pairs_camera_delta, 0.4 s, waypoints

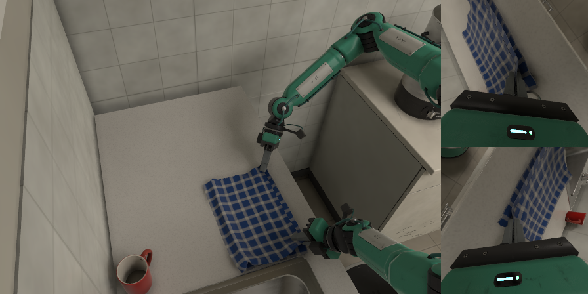R 146 70 1196, -25 96 14, -28 7 -96, 3. L 222 265 1023, -56 21 80, 61 76 23, 3. Camera 973, 1 -66 -75

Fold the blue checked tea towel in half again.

R: position x=+2 y=+1 z=+2 rotation rx=+0.5 ry=-0.6 rz=+0.3 grip=-2 | L: position x=+1 y=+2 z=+2 rotation rx=-0.5 ry=+0.0 rz=+0.4 grip=+2
